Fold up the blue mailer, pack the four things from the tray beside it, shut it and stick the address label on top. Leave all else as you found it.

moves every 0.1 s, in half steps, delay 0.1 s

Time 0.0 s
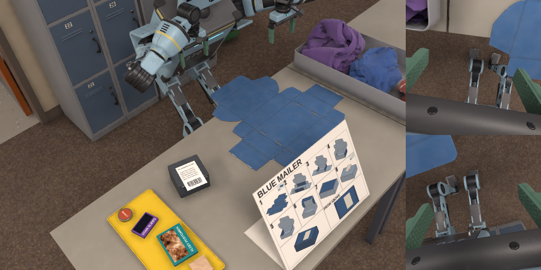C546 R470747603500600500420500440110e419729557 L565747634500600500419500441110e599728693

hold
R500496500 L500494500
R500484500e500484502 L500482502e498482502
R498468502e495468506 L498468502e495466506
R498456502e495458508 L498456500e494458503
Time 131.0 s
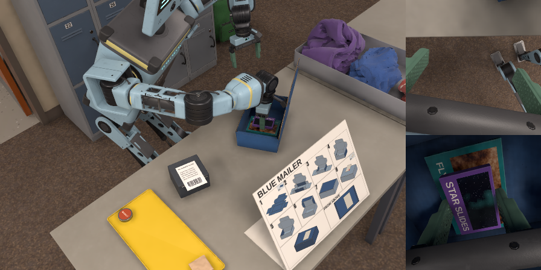C546 R537793547500600500468500405055e476723500 L525758608507599487412500452110e518699692

R500506500500500500515
hold
R498500500500500500510
hold
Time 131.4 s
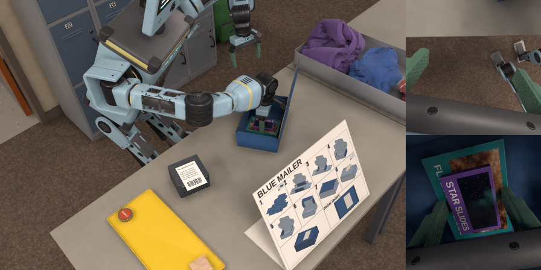C546 R537795547500600500468500405070e476725500 L525758608507599487412500452110e518699692

hold
hold
R502492500
R502446500
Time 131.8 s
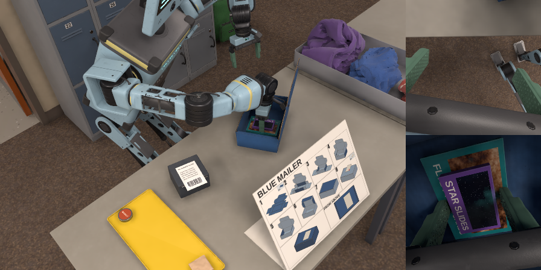C546 R537795547500600500468500405066e476725500 L525758608507599487412500452110e518699692

R498396498
R492378483500502500500
R481392466500504500503e477434469
R465426432498508500500
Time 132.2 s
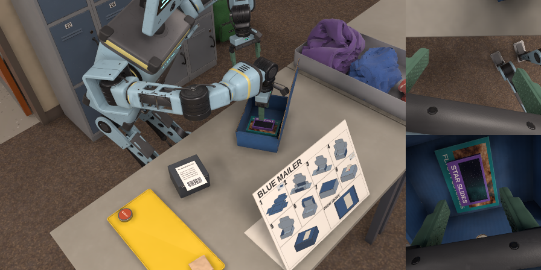C546 R536773544500600500467500406066e475716498 L525758608507599487412500452110e518699692

R450466402498512500504
R443490388498514498500
R441498387496514498500
R441500387496516498500
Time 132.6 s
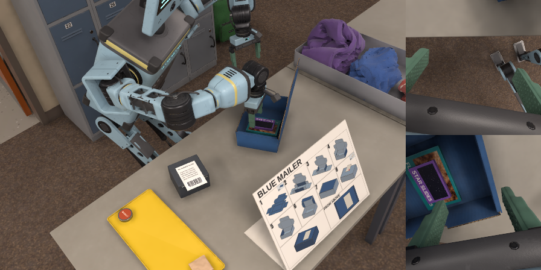C546 R525766523502600498458499409070e462708481 L525758608507599487412500452110e518699692

R443498390496516498505e417500431
R441500387496514500500e414498439
R441502387498514500500e415504447
R441504387498514498500e412508453
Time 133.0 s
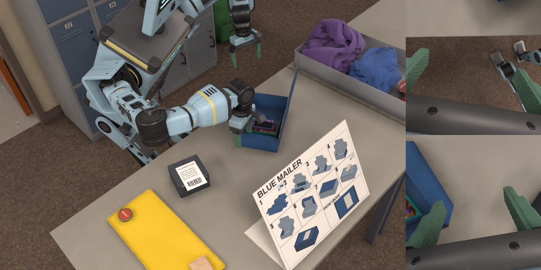C546 R512766498503600496448498414075e444709466 L525758608507599487412500452110e518699692

R441508387496514498504e410512458
R443508388496514498500e415512467
R443512388496514498500
R443516390498516498500
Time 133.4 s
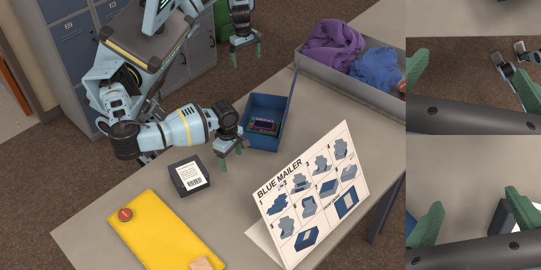C546 R500767472505600493439498421079e424711456 L525758608507599487412500452110e518699692

R443516390498516496504
R443516388496514496500
R443516388496514498500
R445514388496514498500
